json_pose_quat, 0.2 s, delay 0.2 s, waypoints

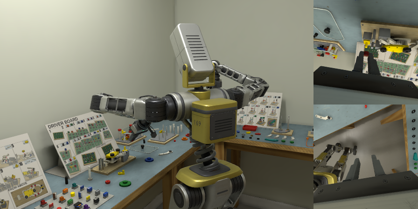R 353 -352 322, 0 0 -100, 38 -92 0, 33. L 457 154 134, 63 24 -74, -35 94 0, 13. Base. Camera -991 787 629, 86 -47 -19, -49 -87 -2
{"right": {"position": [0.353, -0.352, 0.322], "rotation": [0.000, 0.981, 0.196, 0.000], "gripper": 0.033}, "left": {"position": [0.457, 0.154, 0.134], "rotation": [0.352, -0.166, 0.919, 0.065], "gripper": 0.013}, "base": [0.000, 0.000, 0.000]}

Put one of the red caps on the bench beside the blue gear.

{"right": {"position": [0.353, -0.353, 0.321], "rotation": [0.000, 0.981, 0.196, -0.001]}, "left": {"position": [0.481, 0.080, 0.083], "rotation": [0.352, -0.161, 0.920, 0.060], "gripper": 0.000}}
